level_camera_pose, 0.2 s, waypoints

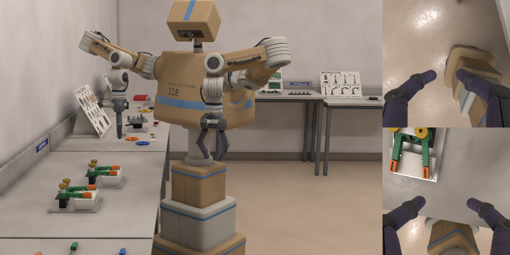R -296 419 1961, -1 100 -1, -19 1 98, 59, tips 0 -38 146, 0 38 146. L 77 412 1590, 0 100 1, -91 0 42, 27, tips 0 22 146, 0 -22 146. Base. Camera 602, 0 20 98, 100 -1 0
R426605740499600499481501598059t500500500i500500500 L519603647500600501409500542027t500500500i500500500 B500500500

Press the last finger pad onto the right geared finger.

R427600744500600500481500598060t500499500 L519603648500600500409500542028t500501500
